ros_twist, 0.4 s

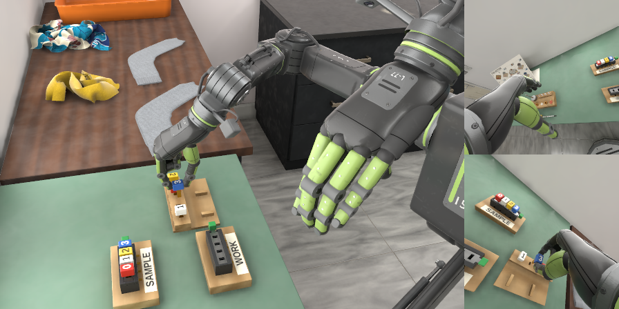R 432 -433 83, 0 0 -100, 94 -35 0, 8, tips 15 30 124, 15 62 126, 7 44 63, -10 41 57, -22 41 51. L 424 -40 344, 0 0 -100, -100 0 0, 96, tips 15 12 123, 21 -106 124, 4 -106 125, -13 -107 122, -28 -104 102. Base. Camera 731 193 649, -46 -67 -59, -83 56 1

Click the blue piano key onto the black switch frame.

right_twist: {linear: {x: -0.006, y: 0.197, z: 0.036}, angular: {x: 0.00, y: -0.01, z: 0.02}}
right_gripper: {position: 0.000}
right_thumb: {thumb_x: 0.000, thumb_y: 0.000, thumb_z: 0.000}
right_index: {index_x: 0.000, index_y: 0.000, index_z: 0.000}
right_middle: {middle_x: 0.000, middle_y: 0.000, middle_z: 0.000}
right_ring: {ring_x: 0.000, ring_y: 0.000, ring_z: 0.000}
right_little: {little_x: -0.001, little_y: 0.003, little_z: -0.003}
left_twist: {linear: {x: 0.001, y: 0.001, z: 0.000}, angular: {x: 0.00, y: 0.00, z: 0.00}}
left_gripper: {position: 0.096}
left_thumb: {thumb_x: 0.000, thumb_y: 0.000, thumb_z: 0.000}
left_index: {index_x: 0.000, index_y: 0.000, index_z: 0.000}
left_middle: {middle_x: 0.000, middle_y: 0.000, middle_z: 0.000}
left_ring: {ring_x: 0.000, ring_y: 0.000, ring_z: 0.000}
left_little: {little_x: 0.000, little_y: 0.000, little_z: 0.000}
cmd_vel: {linear: {x: 0.000, y: 0.000}, angular: {z: 0.000}}
